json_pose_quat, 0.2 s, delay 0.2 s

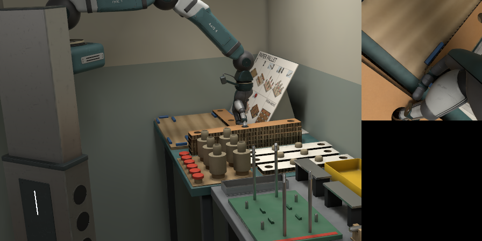R 407 -471 48, -46 -38 -80, 60 52 -60, 11, tips 18 13 127, 20 37 110, 5 40 64. Base. Camera -1253 -1202 563, 83 49 -25, 50 -87 -6
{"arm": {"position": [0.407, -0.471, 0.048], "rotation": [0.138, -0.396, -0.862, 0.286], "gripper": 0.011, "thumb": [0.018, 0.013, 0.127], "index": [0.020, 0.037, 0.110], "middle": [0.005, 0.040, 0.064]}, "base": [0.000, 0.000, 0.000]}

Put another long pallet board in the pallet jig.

{"arm": {"position": [0.376, -0.439, 0.095], "rotation": [0.139, -0.397, -0.861, 0.285], "gripper": 0.000, "thumb": [0.017, 0.019, 0.127], "index": [0.020, 0.034, 0.108], "middle": [0.005, 0.039, 0.065]}, "base": [0.000, 0.000, -0.001]}
